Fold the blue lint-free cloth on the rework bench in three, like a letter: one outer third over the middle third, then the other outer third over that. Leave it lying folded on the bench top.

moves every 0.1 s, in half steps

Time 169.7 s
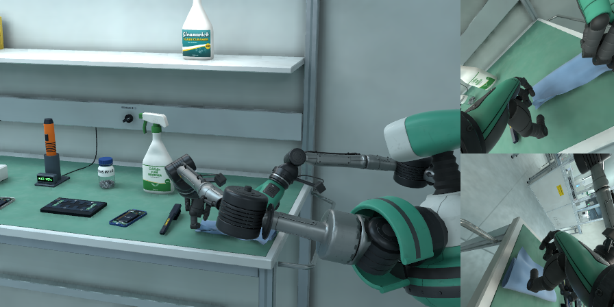C516 R517657622462591514456496410029t516517607i516577607m506544574r490540566l479539559e626621642 L480657634500600500469500405029t516483607i516422608m506456575r490460566l479461559e506612537

R521424491e515454503 L507432487
R535422496 L513426487
R543426497 L514424489
R548438496 L515434486
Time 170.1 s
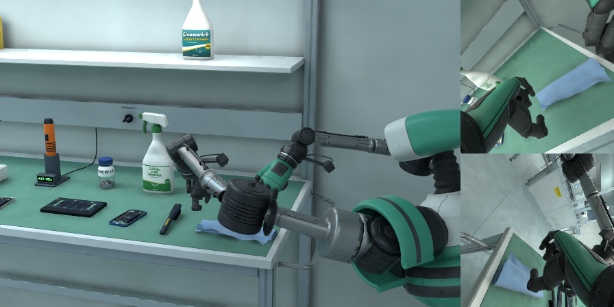C516 R523642621462591514456496410029t516517607i516577607m506544574r490540566l479539559e631612644 L482642631500600500469500405029t516483607i516422608m506456575r490460566l479461559e507607534

R545450493 L512444483
R537466492 L509460483
R525480493 L506472488
R515490496 L502486493
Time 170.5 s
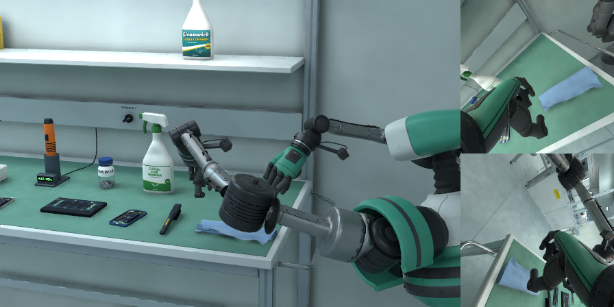C516 R531634619462591514456496410029t516517607i516577607m506544574r490540566l479539559e638609648 L484633627500600500469500405029t516483607i516422608m506456575r490460566l479461559e508605532

hold
hold
hold
R490510500t500502499i500498500
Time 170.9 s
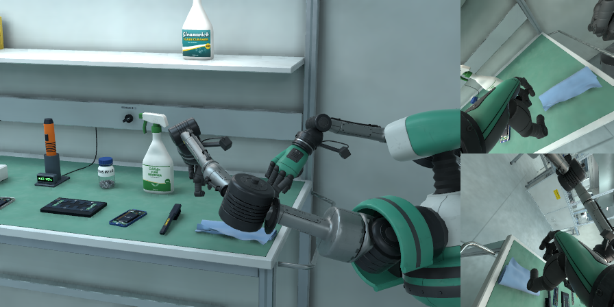C516 R531634619462591514456496410029t516517607i516577607m506544574r490540566l479539559e638608648 L484633627500600500469500405029t516483607i516422608m506456575r490460566l479461559e508605532

R480522500502500499500t502508499i501493500e484500489
R467542503506500498500t502513499i502488500
R458556505508500497500i501489500
R455568504508500497500t500499500i500499500
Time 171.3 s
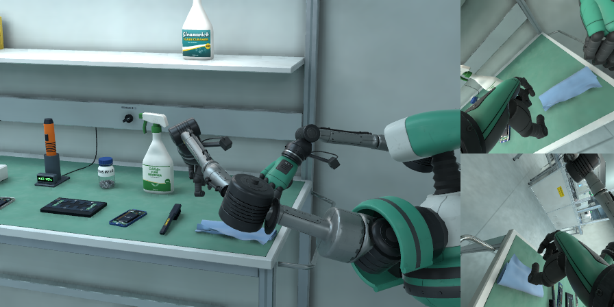C516 R524644620464592517456500410011t517528606i517565608m506544574r490540566l479539559e632611645 L484633627500600500469500405029t516483607i516422608m506456575r490460566l479461559e508605532

R460570503509500498500t499493500i500499500
R468572502509500498500t500498500i500498500
R478570502508500497500e478520484
R488554501506500498500i500498500
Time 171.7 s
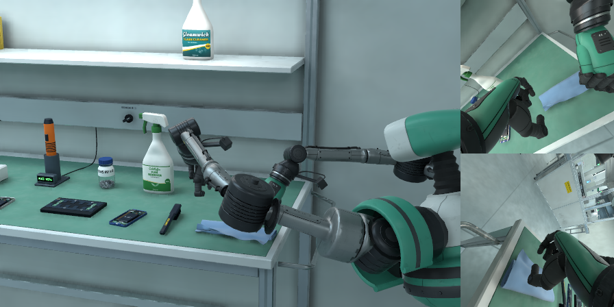C516 R518658621466592522456506410013t517526606i518564608m506544574r490540566l479539559e625617641 L484633627500600500469500405029t516483607i516422608m506456575r490460566l479461559e508605532

R494534499t500504500
R499516498t500502500i500498499
R500504500t500506498i501493497m500500498r500501498l500501499
Rt500501500i500499500m500500501r500501500l500500501
